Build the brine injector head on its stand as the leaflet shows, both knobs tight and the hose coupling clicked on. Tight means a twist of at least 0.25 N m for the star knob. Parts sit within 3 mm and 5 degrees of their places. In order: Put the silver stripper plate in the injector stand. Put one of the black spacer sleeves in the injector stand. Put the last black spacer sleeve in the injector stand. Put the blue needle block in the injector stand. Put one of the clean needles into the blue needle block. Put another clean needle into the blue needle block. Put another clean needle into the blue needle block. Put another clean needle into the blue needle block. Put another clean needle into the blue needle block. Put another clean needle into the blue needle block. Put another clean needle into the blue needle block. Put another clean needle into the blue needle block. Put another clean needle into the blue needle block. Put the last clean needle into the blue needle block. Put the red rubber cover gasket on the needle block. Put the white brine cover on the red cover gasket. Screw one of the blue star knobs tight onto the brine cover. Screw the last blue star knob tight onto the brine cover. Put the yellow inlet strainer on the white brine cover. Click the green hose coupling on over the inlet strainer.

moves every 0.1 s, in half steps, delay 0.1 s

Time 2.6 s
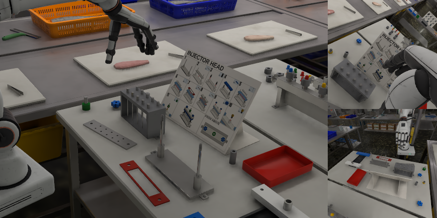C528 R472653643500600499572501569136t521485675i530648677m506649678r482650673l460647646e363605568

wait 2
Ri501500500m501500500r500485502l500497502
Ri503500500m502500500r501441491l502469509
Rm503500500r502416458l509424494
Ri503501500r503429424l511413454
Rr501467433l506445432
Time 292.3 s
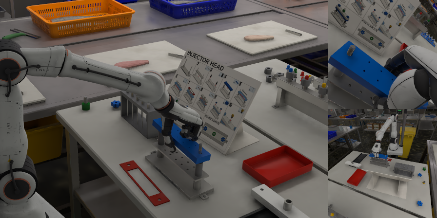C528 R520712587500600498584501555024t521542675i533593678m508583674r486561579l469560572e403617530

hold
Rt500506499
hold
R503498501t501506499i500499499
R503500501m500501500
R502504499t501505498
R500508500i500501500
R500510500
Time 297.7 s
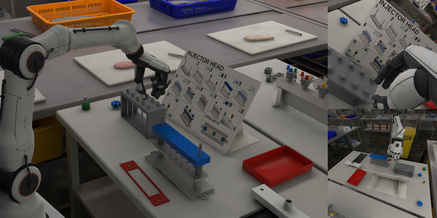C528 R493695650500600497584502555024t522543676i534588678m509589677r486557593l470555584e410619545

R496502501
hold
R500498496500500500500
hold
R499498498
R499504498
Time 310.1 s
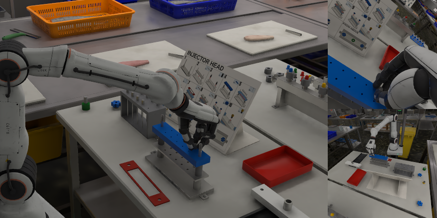C528 R532701574505600504583494555003t521554676i534576678m509579678r485560582l469559574e405618530

Rt500490501i500511500m500508500r500500504l501497504
Rt500489501i499508500m500506500r500499505l500499504
Rt500490501r500500505l501497505
Ri499500500r500501505l501498504
Rt500494501r500500503l501498504
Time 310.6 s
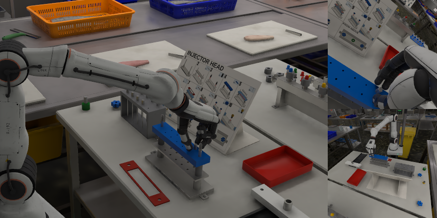C528 R532701574505600503583494555021t521545676i534587678m509587678r486559588l469556580e405618530

Rr500500503
Rl500501502
Rt501497501r500499502
R498500501l500501501
R498492501t501498501r500499501
R497480499r500499501
R499460498t500503500r500499501
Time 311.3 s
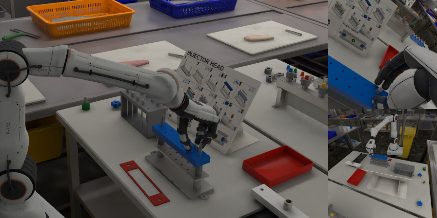C528 R531701574504600503583495555024t522541677i533587678m509587678r486558593l469556584e405618530

R500448500t499505500
R498456501
R498468501
R497484499
R499494498
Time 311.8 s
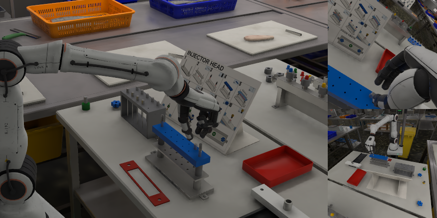C528 R531690574505600504583494555020t521546677i533587678m509587678r486557594l469556584e403617530

hold
hold
R495488510t500498500i500502500m500502501
R488478524
R474478549m500502500
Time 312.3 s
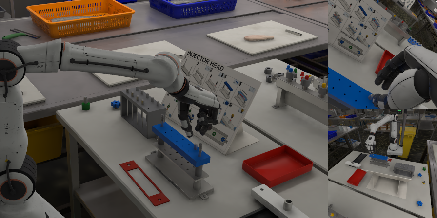C528 R531688576505600504583494555021t521545677i533587678m509588678r486557594l469556584e403617530

R460486569499500498500
R453492580
R450494581
R451496580
R453496578
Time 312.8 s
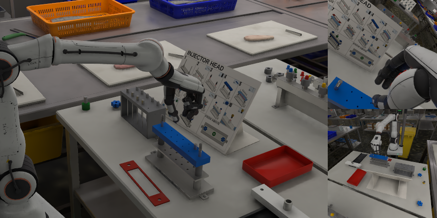C528 R519685595505600503584494555024t521544677i533588678m509589678r486557594l469556584e398617529

R453498580
R452498582500498500500
R453498584
R454502582
R457506583
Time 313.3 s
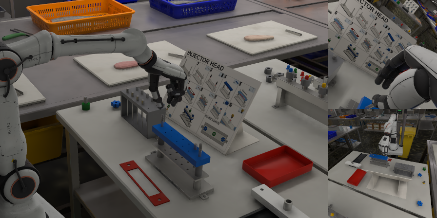C528 R506685618506600502583494555024t521544677i533588678m509589678r486557594l469556584e398617528

R460510586
R462514585
R461516583
R459516584
R459516584
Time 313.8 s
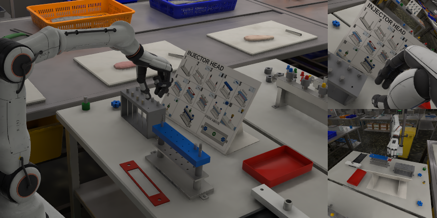C528 R495689642506600502583494555024t521544677i533588678m509589678r486557594l469556584e404618535

R460522580
R462528570
R472528549
R484524525
R493512509
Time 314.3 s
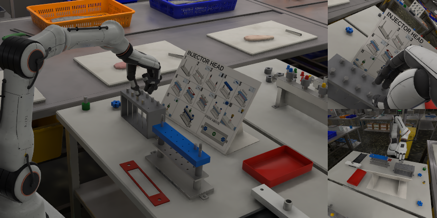C528 R486696660506600502583494555024t521544677i533588678m509589678r486557594l469556584e409619546

hold
hold
R500498496
hold
hold
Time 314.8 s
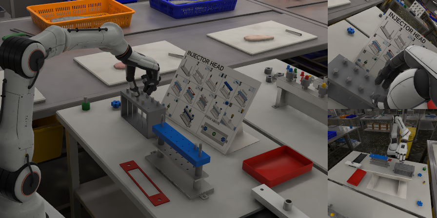C528 R485697661506600503583494555024t521544677i533588678m509589678r486557594l469556584e409620547

hold
R500498496
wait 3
R501502497
R504508499
R504518499
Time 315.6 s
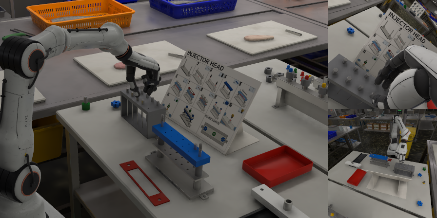C528 R486697661506600503583494555024t521544677i533588678m509589678r486557594l469556584e409620547

R501526497
R501528497
R501524497
R501520497
R501512497
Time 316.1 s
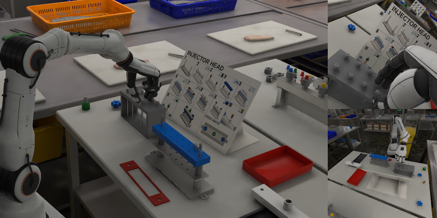C528 R486704661505600502583494555024t521544677i533588678m509589678r486557594l469556584e410620548

hold
R499500498
hold
hold
Rt500505500i500497500m500498500
Rt500507500i500494500m500495500
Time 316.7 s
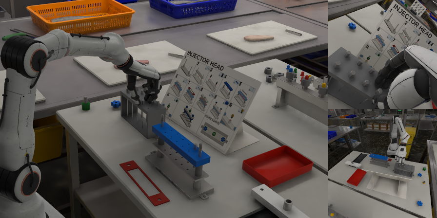C528 R486706661506600503583494555023t521544677i533588678m509589678r486557594l469556584e410620548

Rt500507500
Rt500506499i500494499m500495500
Rt500501499i500494500m500495500
Rm500495500
Ri500495500m500495500
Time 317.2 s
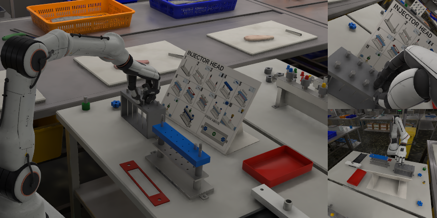C528 R486706661505600503583494555010t521549677i533579678m509581678r486557594l469556584e410620548

Ri500494500m500495500
Rm500495500
Rt500502500i500499500m500500499
Rt501506499i500499499m500500499r500500498l501500499
Rt501508498m500500499r500500496l501501496
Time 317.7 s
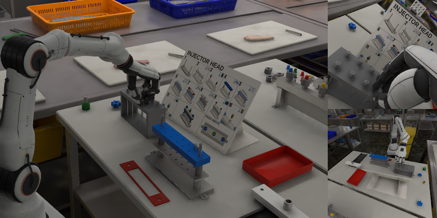C528 R486706661506600503583494555005t521549677i534574678m509576677r486557594l469556584e410620548

Ri499499499r500500496
Rr500500496l501501496
Rr500500496l500501497
R502494499r500501496l500501497
R502480499r500501496l500501497
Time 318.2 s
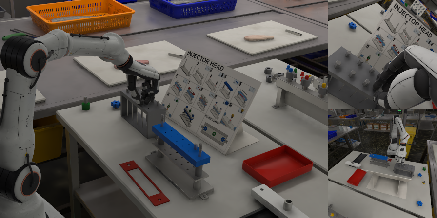C528 R486706661505600502583494555003t521550677i533574678m509576677r486557587l470557578e410620548

R501460497i500498499m500498499r500501496l500501497
R501434497i500496499r500501497l500501497
R501410497r500502498
R499398498t500505499i500498500m500498500r500502498
R499398498
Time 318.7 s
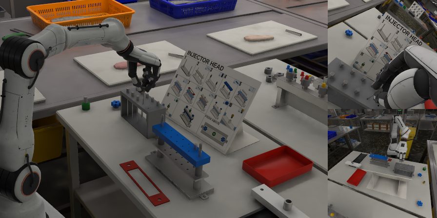C528 R487690661506600503583494555001t521552676i534573678m509576677r486559582l469559574e409620546

R500404500
R501404497t500505499i499497499m500497499
R505416485
R511432468
R524456444
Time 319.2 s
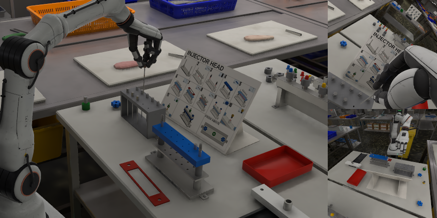C528 R487665659506600503583494555000t521553676i534573678m509575678r486560582l469559574e409620546

R535476423
R541486412
R542486407
R542488407t501506499i499496499m500497499
R543490405
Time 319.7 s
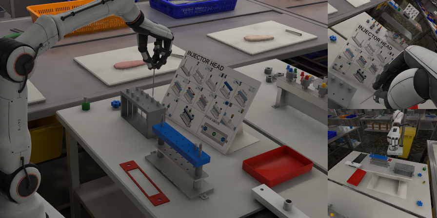C528 R497659638505600503583494555000t521553676i534573678m509575678r486560582l469559574e405618537

R542492409
R541492412
R541498412
R541506410
R542514413
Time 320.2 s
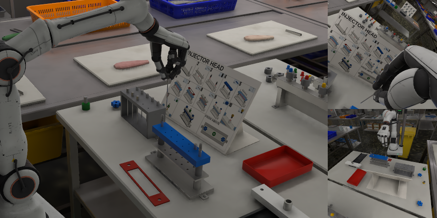C528 R509658614505600503583494556000t522553677i534573678m509575678r486560582l469559574e400617530

R542518413
R543522415
R542522413
R542530418
R537534428
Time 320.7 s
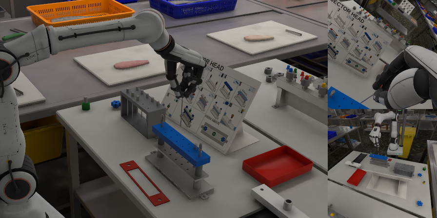C528 R521664590505600503583494556000t522553677i534573678m509575678r486560582l469559574e398617529

R526536451
R513530473
R503520490
hold
hold
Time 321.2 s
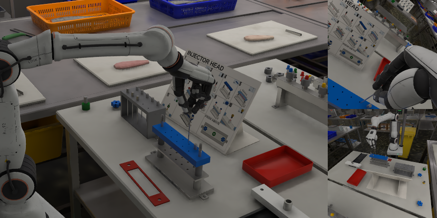C528 R526672581505600503583494555000t522553677i534573678m509575678r486560582l469559574e399617529

hold
R499498498
hold
R500500500
R503504503
R506504504
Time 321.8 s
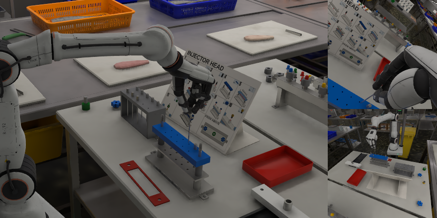C528 R526672581506600503583494555000t522553677i534573678m509575678r486560582l469559574e399617529

R506504504
R503502503
hold
hold
hold
hold
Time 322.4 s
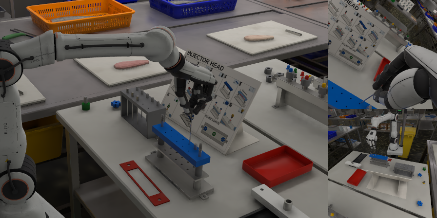C528 R528673582505600503583494555000t522553677i534573678m509575678r486560582l469559574e401617530

hold
R498500501
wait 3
Rt501506498i499497499m499496498
R500502500
R500506500
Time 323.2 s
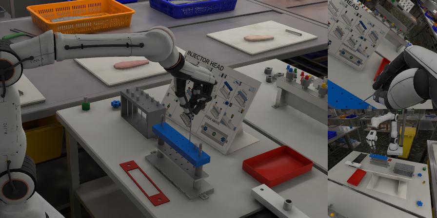C528 R527673582506600503583494555000t522553677i534573678m509575678r486560582l469559574e401617529

R498510501t500506498m500498499
R497512499
R499514498
R500512500
R500508500
